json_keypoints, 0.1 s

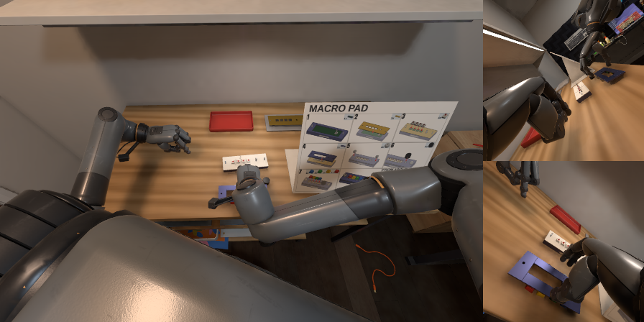R 369 119 45, 8 2 -100, 93 36 8, 58, tips 17 10 124, 27 85 125, 6 85 124, -13 40 64. L 420 359 66, 25 -47 -85, -40 75 -53, 0, tips 23 -44 81, 23 -47 124, 6 -44 75, -13 -41 67. Head 22 56. Camera 116 26 596, 52 21 -83, 37 -93 0
{"right": {"points": [359.6, 116.3, 164.8, 333.0, 104.5, 42.0, 405.4, 132.9, 48.4], "thumb": [16.9, 10.3, 123.8], "index": [27.0, 84.7, 124.8], "middle": [5.6, 84.9, 123.9], "ring": [-13.2, 40.2, 63.9]}, "left": {"points": [389.4, 414.9, 167.9, 415.6, 366.4, 60.9, 423.6, 351.5, 71.5], "thumb": [23.2, -44.1, 80.6], "index": [23.4, -46.7, 123.6], "middle": [5.6, -44.0, 74.6], "ring": [-13.1, -40.6, 66.9]}, "head": [0.382, 0.978]}

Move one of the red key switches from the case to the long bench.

{"right": {"points": [385.4, 125.1, 175.4, 350.2, 111.9, 53.1, 433.6, 140.8, 58.0], "thumb": [17.0, 4.5, 123.8], "index": [27.2, 89.5, 124.8], "middle": [5.6, 89.5, 125.0], "ring": [-13.1, 40.2, 66.4]}, "left": {"points": [389.6, 415.0, 167.7, 415.8, 366.5, 60.7, 423.8, 351.5, 71.3], "thumb": [23.4, -43.8, 80.6], "index": [23.7, -46.3, 123.5], "middle": [5.6, -43.6, 75.2], "ring": [-13.2, -40.6, 66.8]}}
